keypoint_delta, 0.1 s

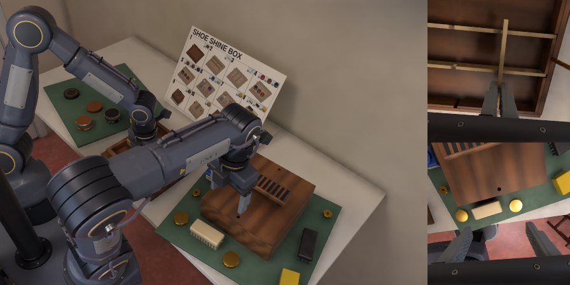R 73 701 524, 0 100 0, 68 0 -73, 80. L -156 873 772, -1 100 1, 72 1 -69, 4. Base. Camera 1825, 4 71 70, 100 -5 0

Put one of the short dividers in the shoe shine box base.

R500500500 L497502501498500502505500496 B500500500
